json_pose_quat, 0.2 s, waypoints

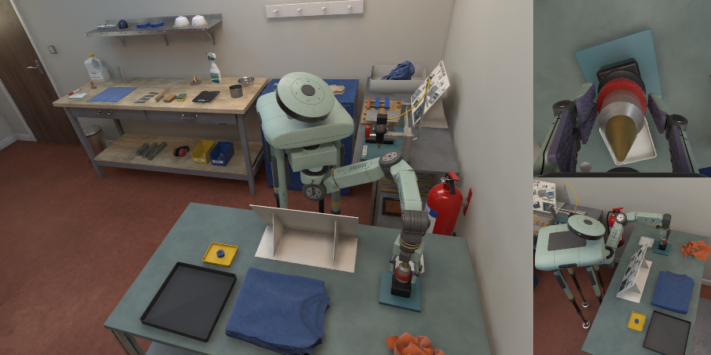R 733 177 960, 0 0 -100, -69 -72 0, 62. Base. Camera 1422 -311 1977, -80 6 -59, 15 98 -11
{"arm": {"position": [0.733, 0.177, 0.960], "rotation": [0.002, -0.928, 0.373, -0.001], "gripper": 0.062}, "base": [0.000, 0.000, 0.000]}

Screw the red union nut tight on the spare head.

{"arm": {"position": [0.734, 0.177, 0.960], "rotation": [0.002, -0.928, 0.372, -0.001], "gripper": 0.041}}
